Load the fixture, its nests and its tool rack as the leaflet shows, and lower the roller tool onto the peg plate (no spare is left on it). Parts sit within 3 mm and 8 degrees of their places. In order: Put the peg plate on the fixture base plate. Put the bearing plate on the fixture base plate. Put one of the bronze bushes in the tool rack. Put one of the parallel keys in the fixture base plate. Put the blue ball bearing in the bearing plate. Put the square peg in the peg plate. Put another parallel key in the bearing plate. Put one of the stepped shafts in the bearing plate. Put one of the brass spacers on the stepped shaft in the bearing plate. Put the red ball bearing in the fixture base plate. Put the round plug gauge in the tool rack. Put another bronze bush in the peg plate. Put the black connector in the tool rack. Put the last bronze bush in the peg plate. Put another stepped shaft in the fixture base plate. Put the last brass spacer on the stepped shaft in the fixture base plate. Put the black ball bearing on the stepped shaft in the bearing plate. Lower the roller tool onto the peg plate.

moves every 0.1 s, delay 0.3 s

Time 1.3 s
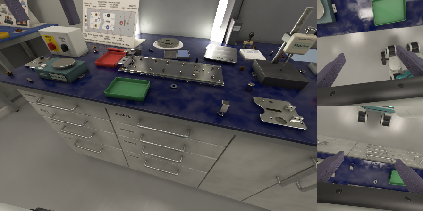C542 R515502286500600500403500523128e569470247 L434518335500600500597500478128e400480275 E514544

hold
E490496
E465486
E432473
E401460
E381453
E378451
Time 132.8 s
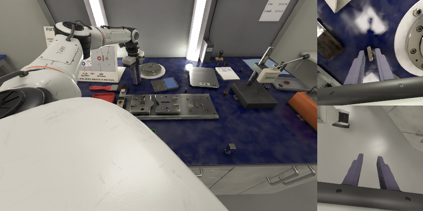C544 R589580229500600500577500564035e600514154 L462621417500600500549500587026e435537349 E552546

hold
hold
L499500500500501500495
hold
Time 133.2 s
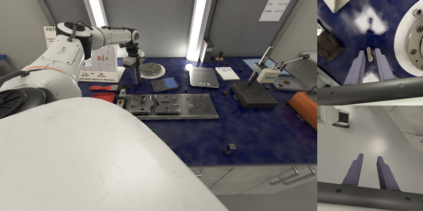C544 R589580229500600500577500564035e600514154 L462622417500600500549500587026e435537349 E552546

L500500500500500500500
hold
L500500500500500500495
hold
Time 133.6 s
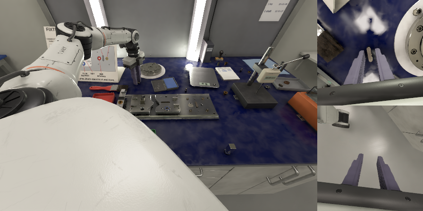C544 R589580229500600500577500564035e600514154 L462622417500600500550500587026e435537349 E552546

L500500500500500500495
hold
L500500500500500500497
hold
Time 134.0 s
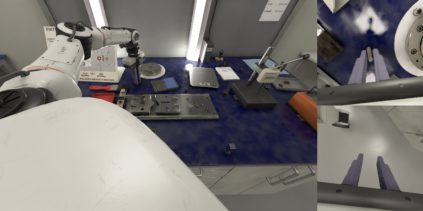C544 R589580229500600500577500564035e600514154 L462622417500600500550500587016e435537349 E552546

hold
hold
L500496500500500500497
L500491500
L500486500
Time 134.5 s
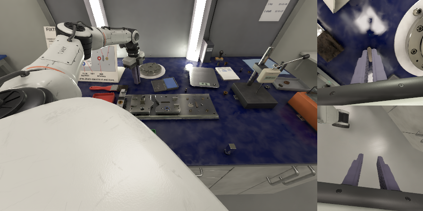C544 R589580229500600500577500564035e600514154 L462622417500600500550500587009e435537349 E552546

L500482500
L501477500
L502473499e498488499
L504470494500498500500
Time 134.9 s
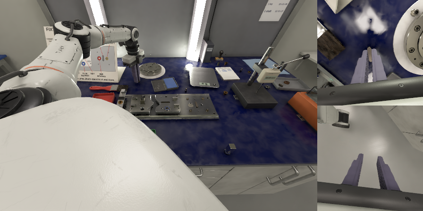C544 R589580229500600500577500564035e600514154 L462618417500600500550500587009e434536349 E552546

L508470488500497500500
L513480481500494500500
L520489475499492500500
L523496474499491500500
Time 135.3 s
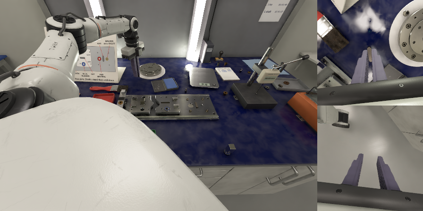C544 R589581229500600500577500564035e600514154 L463607416500600501549499587009e432532348 E552546

L523500474499491500500
L523501473499491500500
L522500472500491500500
L522500471500491500500
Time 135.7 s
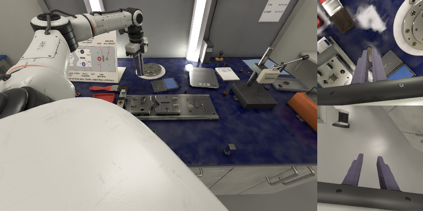C544 R589581229500600500577500564035e600514154 L471601406500600501539500592009e426531346 E552546

L522500471499491500500
L523501471499491499500e502496500
L525501471499491499500
L525500471499491500500
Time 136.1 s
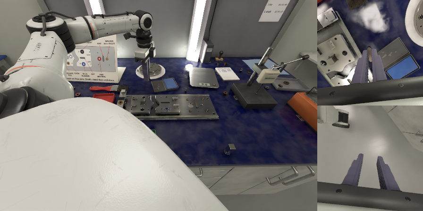C544 R589581229500600500577500564035e600514154 L481601394499600501526499597009e424532345 E552546

L524501470499491500500
L524501471500491500500
L524502472500492500500
L520508476499493499500
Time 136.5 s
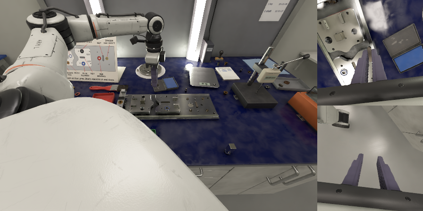C544 R589580229500600500577500564035e600514154 L492601381499600500512500599009e426529346 E552546

L514514482499495499500
L507518491e506499502
L503519496
L501516499
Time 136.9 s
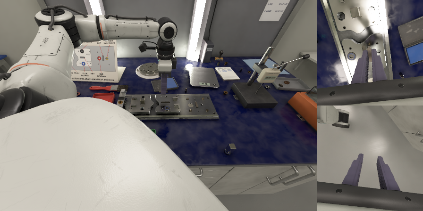C544 R589580229500600500577500564035e600514154 L502602370499600500501500600009e431529348 E552546

L500511499500500500500
L500505500
hold
hold
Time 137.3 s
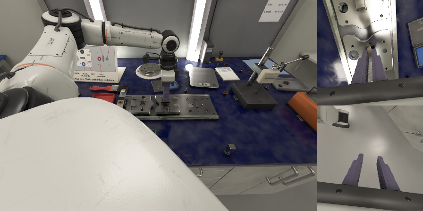C544 R589581229500600500577500564035e600514154 L504611366500600500498500600009e433529348 E552546

L499500500
hold
L500501499
L500501499
L499502499
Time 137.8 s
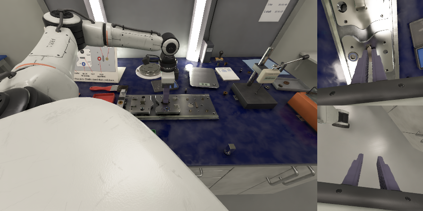C544 R589581229500600500577500564035e600514154 L504612366500600500498500600009e433530348 E552546

L499502499
L499502499
L499502499
L500502499
